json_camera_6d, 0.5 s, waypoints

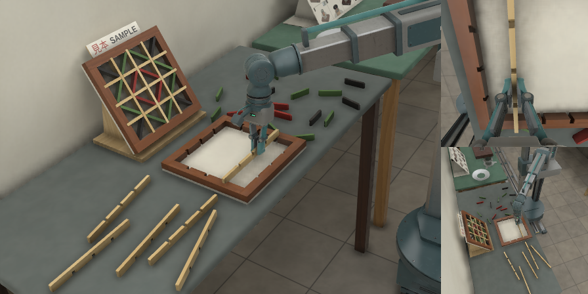R 104 2 1537, 2 88 48, -79 -28 54, 7. Camera 910, -9 -83 -56
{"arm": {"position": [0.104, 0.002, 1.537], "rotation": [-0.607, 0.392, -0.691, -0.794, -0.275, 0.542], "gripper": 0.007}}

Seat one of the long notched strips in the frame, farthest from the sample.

{"arm": {"position": [0.107, 0.013, 1.544], "rotation": [-0.608, 0.385, -0.695, -0.794, -0.281, 0.539], "gripper": 0.000}}
